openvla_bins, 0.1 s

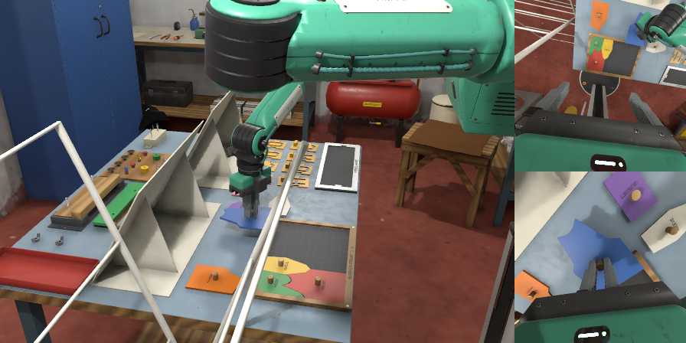R -17 106 1286, 0 89 45, 69 -33 64, 14. L 108 -166 917, 1 89 45, 21 -44 87, 110. Base. Camera 735, 0 -89 -45

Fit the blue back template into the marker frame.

143 132 118 128 128 128 0 128 128 128 128 128 128 255 128 128 128
